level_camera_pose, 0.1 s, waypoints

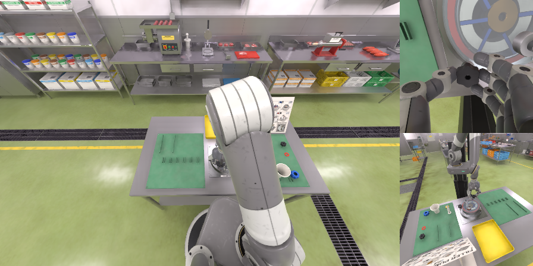R 124 795 360, 0 100 0, 99 0 -17, 32, tips 0 -26 176, 30 20 177, 0 29 179, -30 20 177. Base. Camera 911, 0 80 60, 100 0 0
R531699340500600500599500483032t500500500i500500500m500500500r500500500 B500500500

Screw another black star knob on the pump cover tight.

R531699340500600500561500421017t500509497i500499500m500489497r500499500
